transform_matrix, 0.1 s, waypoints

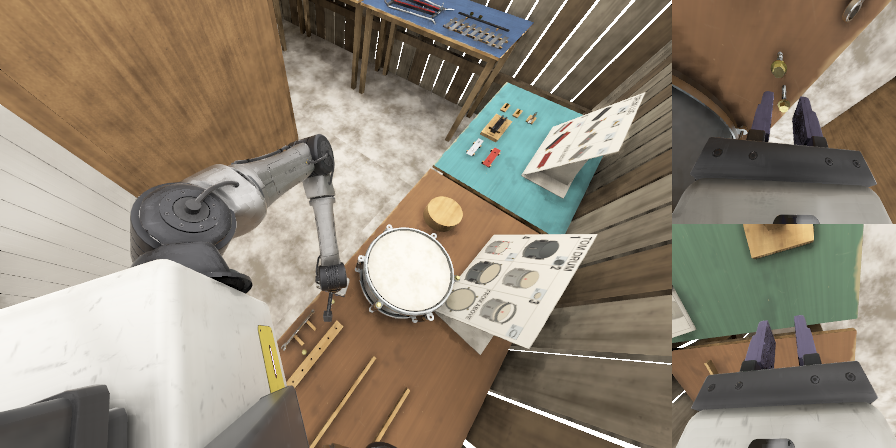R -151 -108 133, -28 -24 -93, -45 89 -9, 27. L 224 199 55, 0 0 -100, -78 63 0, 27. Base. Head 70 64. Camera 182 58 869, 15 41 -90, 94 -35 0
right matrix: -0.849 -0.450 -0.275 -0.151 -0.394 0.888 -0.238 -0.108 0.352 -0.094 -0.931 0.133; gripper: 0.027
left matrix: -0.631 -0.776 -0.001 0.224 -0.776 0.631 -0.002 0.199 0.002 0.000 -1.000 0.055; gripper: 0.027
base: 0.000 0.000 0.000
head: 1.215 1.120

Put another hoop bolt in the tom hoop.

right matrix: -0.850 -0.448 -0.279 -0.150 -0.388 0.888 -0.246 -0.108 0.358 -0.101 -0.928 0.134
left matrix: -0.621 -0.784 0.001 0.223 -0.784 0.621 -0.001 0.199 0.000 -0.001 -1.000 0.056; gripper: 0.000
head: 1.209 1.120
